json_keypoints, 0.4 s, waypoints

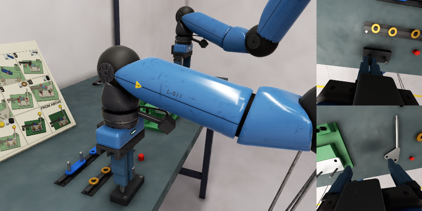R 508 -400 121, 0 0 -100, 0 -100 0, 94. L 410 204 56, 0 0 -100, 0 -100 0, 9. Base. Camera 177 552 379, 38 -84 -37, -90 -42 3
{"right": {"points": [508.0, -399.7, 241.3, 507.9, -342.7, 121.3, 507.9, -456.7, 121.3]}, "left": {"points": [409.3, 204.2, 176.1, 409.5, 189.9, 56.1, 409.5, 218.5, 56.1]}, "base": [0.0, 0.0, 0.000]}

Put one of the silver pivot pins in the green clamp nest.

{"right": {"points": [508.0, -399.8, 241.3, 508.0, -342.8, 121.3, 508.0, -456.8, 121.3]}, "left": {"points": [410.0, 202.8, 243.1, 410.0, 189.6, 123.1, 410.0, 216.2, 123.1]}}
